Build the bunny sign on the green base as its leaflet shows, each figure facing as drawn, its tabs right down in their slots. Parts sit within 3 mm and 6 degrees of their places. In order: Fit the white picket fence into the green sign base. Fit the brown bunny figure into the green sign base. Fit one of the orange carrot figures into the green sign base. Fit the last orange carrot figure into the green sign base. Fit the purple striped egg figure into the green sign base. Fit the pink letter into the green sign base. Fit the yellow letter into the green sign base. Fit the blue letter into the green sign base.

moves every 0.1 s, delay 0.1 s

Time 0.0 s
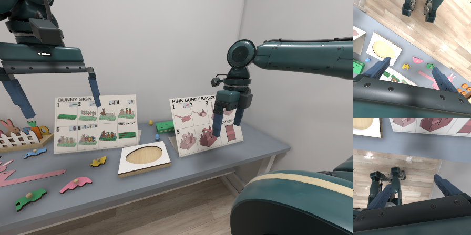C523 R542549334500600500581501558110e601504290 L437525316501600501420502440110e418504252 E463523

hold
E508501
E528502
E559505
E592507
E622510
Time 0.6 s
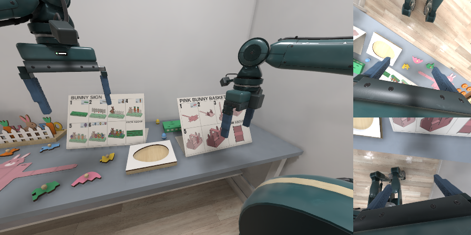C523 R551549329500600500586501550110e607503280 L445525321501600501415502447110e420503259 E468524

E644512
E656513
E658513
E650512
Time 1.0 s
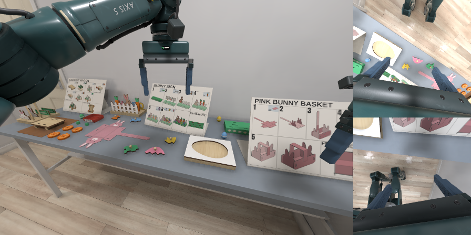C526 R597548287499600500600501497110e619502216 L503524336502600500400502500110e449502296 E500526

E632511
E605508
E571506
hold
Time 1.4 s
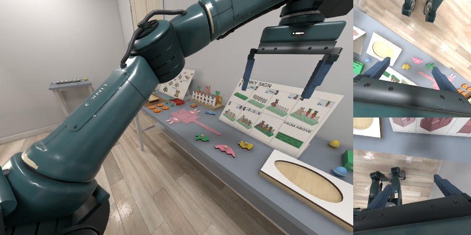C529 R614547223499600500582501443110e593501152 L562523316501600499417502555110e496501313 E534529

hold
hold
hold
hold
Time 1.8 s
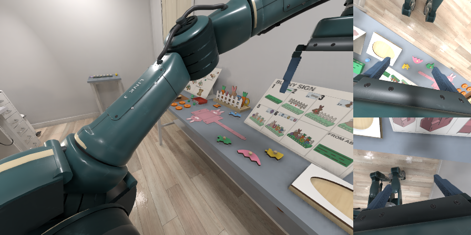C529 R613547208499600500574501432110e582501141 L574523307501600499425502566110e507501313 E541530

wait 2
R500499500 L500499500
R500495500e500495500 L500495500e500495500
R500488500e500488500 L500488500e500488500
R500482500e500482500 L500482500e500482501
R500478500e500478500 L500478500e500478499
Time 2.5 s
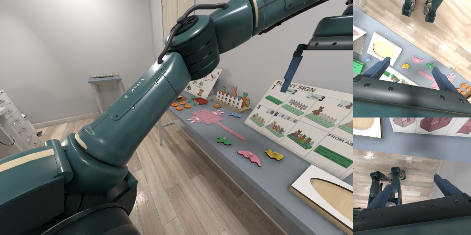C529 R612547208499600500573501432110e582501140 L574522307501600499425502566110e507501312 E541530

R500474500e499476501 L500474500e501476497
R500474500e499477501 L500474500e501477497
R500477500e500479500 L500477500e501478498
R500479500e500480500 L500479500e500479499
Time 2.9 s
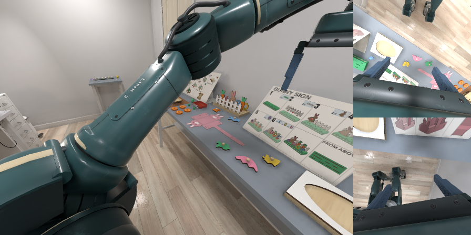C529 R613545208499600500573500432110e582500141 L574521307501600499425502566110e508500311 E541530

R500480500e500480500 L500480500e500480500
R500481500e500480500 L500481499e500481501
R500480500e501480500 L500480500e500480501
R500479500e501479500 L500479500e500479500
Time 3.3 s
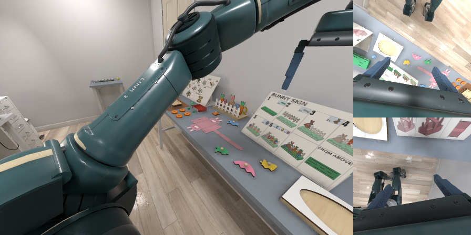C529 R612545208499600500573501432110e581500141 L574521307501600499425502566110e508500311 E541530

R500478500e500478500 L500478500e500478499
R500479500e500478500 L500479500e500479500
R500479500e500479500 L500479500e500479500
R500481500e501480500 L500481500e500480501
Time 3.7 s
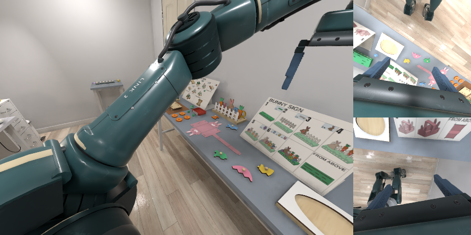C529 R612545208499600500573501432110e581500141 L574521307501600499425502566110e508500311 E541530

R500480500e500480500 L500480500e500480501
R500480500e500479500 L500480500e500479500
R500480500e500479500 L500480500e500479500
R500482500e501480500 L500481500e500480501
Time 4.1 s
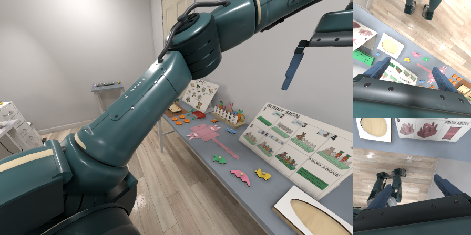C529 R612545208499600500573501432110e582500141 L574521307501600499425502566110e508500311 E541530

R500485500e501481499 L500485500e499482504
R500491500e501487499 L501491500e499488504
hold
L500500501
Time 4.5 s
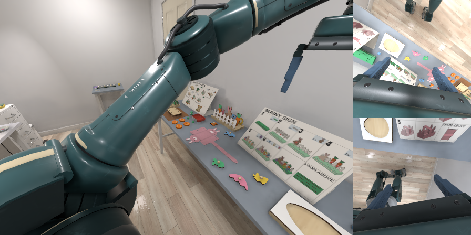C529 R613547208500600500573501432110e582501140 L574523307501600499425502566110e507501313 E541530

hold
hold
R500499500
hold
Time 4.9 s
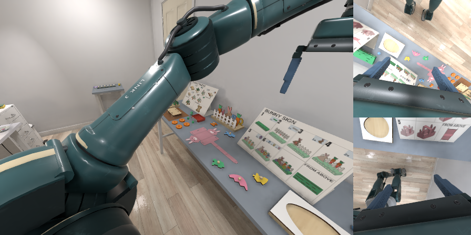C529 R612547208499600500573501432110e582501140 L574523307501600499425502566110e507501313 E541530

B500502496
B501506492
B502510486
B503513482
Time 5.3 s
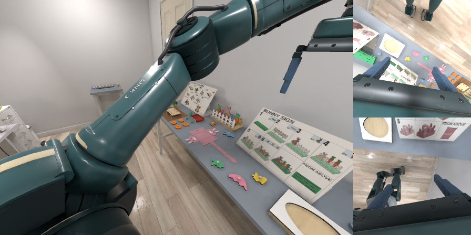C529 R613547208499600500573501432110e582501141 L574523307501600499425501566110e507501313 E541530

B503515476
B503518472
B504522467
B505525463
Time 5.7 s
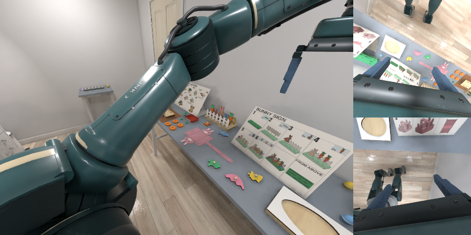C529 R613547208499600500573501432110e583501141 L574523307501600499425501566110e507501312 E541530

B506528459
B506530456
B507532452
B508533449
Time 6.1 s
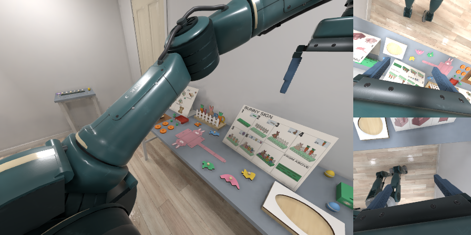C529 R613547208499600500573501432110e584501141 L574523307501600499425502566110e507501312 E541530

B508535446
B508537444
B508539443
B509539441
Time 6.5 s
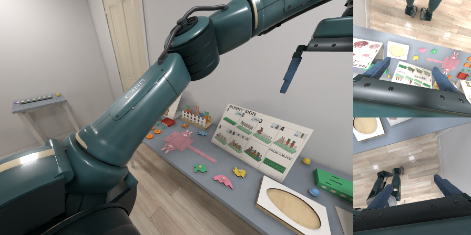C529 R613547208499600500573501432110e585501141 L574523307501600499425501566110e507501311 E541530

B509540440
B509540439
B509541439
B509540439
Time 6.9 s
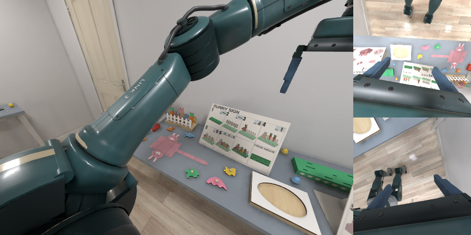C529 R613547208499600500573501432110e585501141 L574523307501600499425501566110e507501311 E541530

L500500500 B509540440
B509539441
B509538443
B508537445
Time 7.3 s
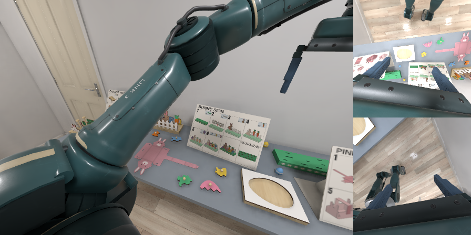C529 R613547208499600500573501432110e585501141 L574523307501600499425502566110e507501311 E541530

B508535447
B507533449
B507531453
B506529457
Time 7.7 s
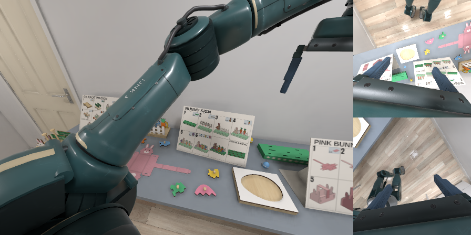C529 R613547208500600500573501432110e584501141 L574523307501600499425502566110e507501312 E541530

B506527460
B505524464
B504521468
B503518473
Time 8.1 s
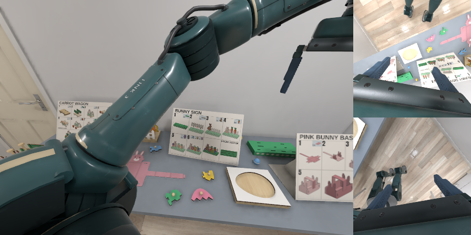C529 R613547208500600500573501432110e584501140 L574523307501600499425502566110e507501312 E541530

B503515477
B502512482
B501508488
B501505493
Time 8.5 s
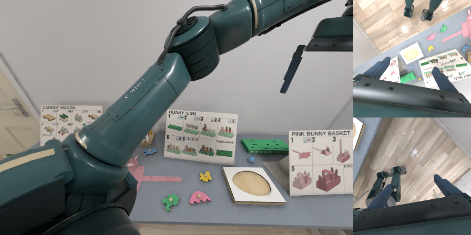C529 R613547208500600500573501432110e583501140 L574523307501600499425502566110e507501312 E541530

hold
hold
hold
hold
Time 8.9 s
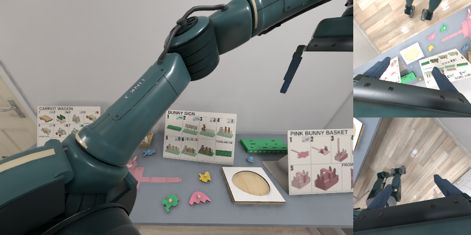C529 R613547208499600500573501432110e582501140 L574523307501600499425502566110e507501313 E541530

hold
hold
L492502506500496500460e489497508
L482505512500492500460e476494516
L469508520500488500460e462489522
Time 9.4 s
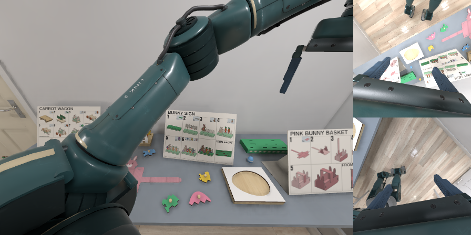C529 R613547208499600500573501432110e582501141 L573523308501600499423501564107e506501314 E541530

L461510525500485500460e452487522
L457511529500482500460e449492524
L455511531499481500460e451499524
L454511531499480500460e452504522
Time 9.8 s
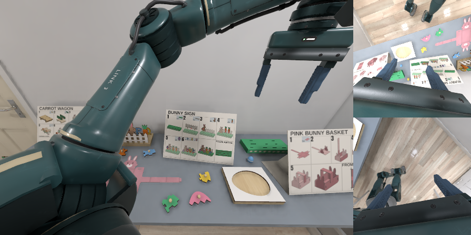C529 R613547208499600500573501432110e582501140 L558527317502600500412502547071e488497323 E541530

L453510531500480500460e452507518
L454509529500481501465e454508514
L455509528500481501500e456509511
L455511529500481500500e456512509
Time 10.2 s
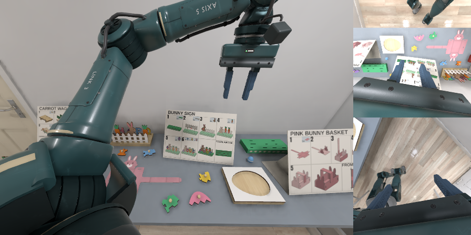C529 R613547208499600500573501432110e582501140 L539532330502600500402502520035e467499332 E541530

L454513530500481500500e456515507
L454514529500481501500e459516505
L456515527500481501500e461517503
L457519529500481501500e463520503
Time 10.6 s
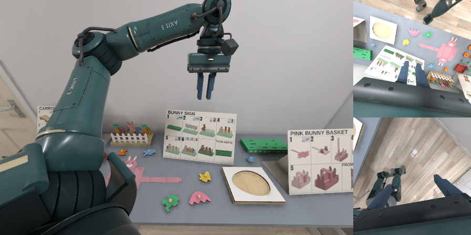C529 R613547208499600500573501432110e582501140 L520537342502600500400502492018e449505335 E541530

L457522532500481500500e464522501
L457523531500482500500e465523499
L456523528500482500500e467524497
L456523527500482501500e469524496
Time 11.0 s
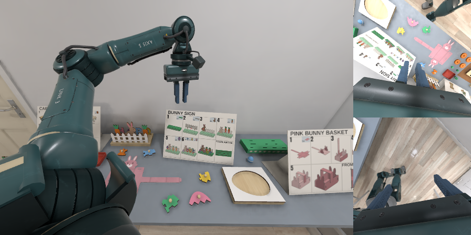C529 R613547208499600500573501432110e582501140 L502545355502600500406502466018e433514335 E541530

L456523529500482501500e472524495
L457524529500482500500e475523494
L458526528500482500500
L459526527501482501500
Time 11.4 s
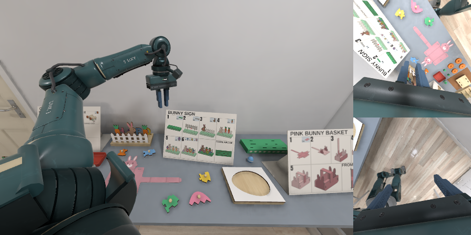C529 R613547208499600500573501432110e582501140 L484555367502600500418502442018e421524333 E541530

L460527527500483501500
L461528526500483500500
L462529526501483500500
L462530526501483500500
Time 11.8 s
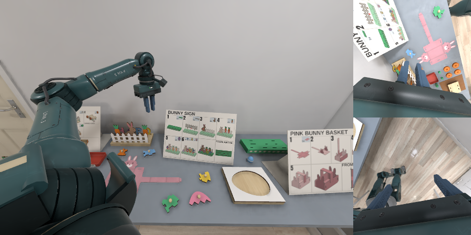C529 R613547208499600500573501432110e582501140 L467567379501600501436501424018e414533331 E541530

L462531527500483500500
L460532527500483501500
L459532526500484501500
L460531526501484500500
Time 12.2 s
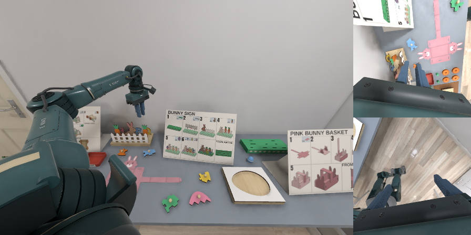C529 R613547208499600500573501432110e582501140 L451580390501600501457501410018e410539329 E541530

L461530527501483500500
L463528526501483500500
L465526524501484500500
L469523521501487500500
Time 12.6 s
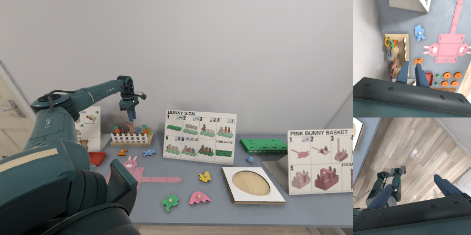C529 R613547208499600500573501432110e582501140 L435593401501600501480501402018e412540330 E541530

L474519518500489501500
L482513513500492501500
L488508508501495500500
L494504504
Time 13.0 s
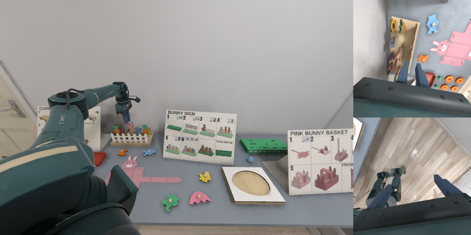C529 R613547208499600500573501432110e582501140 L423601409500600501496501400018e418540334 E541530

hold
hold
hold
hold
